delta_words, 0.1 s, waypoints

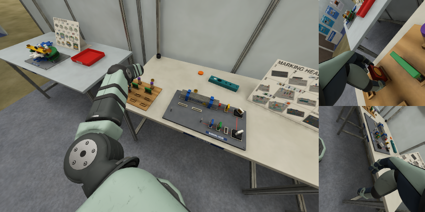R 543 470 -182, 0 100 0, -26 0 97, 51, tips 12 8 104, 20 71 105, 5 71 105, -8 34 56. L -249 609 657, 0 100 0, 89 0 -46, 29, tips 12 -11 104, 12 -68 106, 5 -37 62, -8 -34 55. Base. Head 40 52. Camera 653, 0 79 62, 100 0 0

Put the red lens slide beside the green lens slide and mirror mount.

R right 0 close 1t500499500i500500500m500500500r500500500 L right 0 tipaway 0 close 8t500495500i500505500m500500499r500500499 B500500500 E498500
